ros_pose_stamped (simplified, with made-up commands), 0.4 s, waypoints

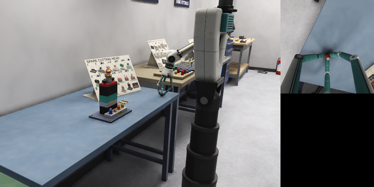R 472 -586 21, 21 0 -98, 98 0 21, 12, tips 0 -12 198, 12 7 199, -10 6 199. Base. Camera -234 1026 548, 46 -84 -29, -87 -49 3
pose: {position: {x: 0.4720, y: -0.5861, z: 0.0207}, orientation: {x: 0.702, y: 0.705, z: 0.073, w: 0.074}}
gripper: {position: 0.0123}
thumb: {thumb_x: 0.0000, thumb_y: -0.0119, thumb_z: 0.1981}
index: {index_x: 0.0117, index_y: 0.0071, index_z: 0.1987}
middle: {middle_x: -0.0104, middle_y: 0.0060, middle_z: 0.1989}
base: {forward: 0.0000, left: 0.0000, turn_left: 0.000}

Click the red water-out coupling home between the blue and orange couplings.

pose: {position: {x: 0.4739, y: -0.5532, z: 0.0481}, orientation: {x: 0.702, y: 0.705, z: 0.073, w: 0.074}}
gripper: {position: 0.0002}
thumb: {thumb_x: 0.0000, thumb_y: -0.0003, thumb_z: 0.1940}
index: {index_x: -0.0045, index_y: -0.0028, index_z: 0.1916}
middle: {middle_x: 0.0066, middle_y: -0.0030, middle_z: 0.1919}
